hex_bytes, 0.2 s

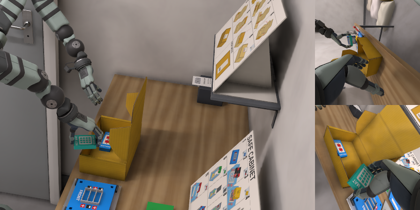R -142 902 1142, -1 100 0, 98 1 21, 64, tips 12 2 104, 18 78 105, 3 79 105, -11 79 102. L -134 926 1451, 64 77 -2, 3 1 100, 78, tips 13 6 105, 18 -85 106, 3 -85 105, -11 -85 102. Base. Camera 1812, 6 54 84, 99 -10 0

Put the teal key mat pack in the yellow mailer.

93A9498628038049C162380080080080080080080080080080080080080080780580080080007B800800800800800800800800800800800800800800800
